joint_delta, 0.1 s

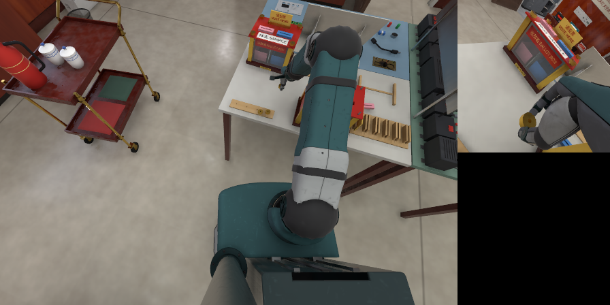R joints 9 58 86 -1 -2, 712 -94 946, -1 -2 -100, 99 -14 0, 11, tips 16 28 124, 15 64 125, 7 45 63. Torso joints 788. Base. Head 0 66. Camera 0 173 1716, 41 0 -91, 0 -100 0

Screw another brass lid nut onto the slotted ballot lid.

R536479480541500489t501515496i502486496m500500500 B500500500
